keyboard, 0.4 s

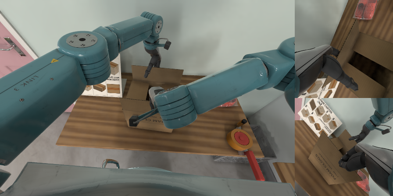R 28 392 235, 0 100 3, -10 -3 99, 0, tips 16 47 123, 22 52 125, 7 48 124. L 18 416 451, -26 85 -46, -42 -53 -74, 96, tips 15 12 123, 21 -106 124, 4 -106 125. Base. Head 4 54. Camera 1516, 0 81 59, 100 0 0

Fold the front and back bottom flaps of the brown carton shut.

R> a6 f26 s6 i2 L> f15 s4 x1
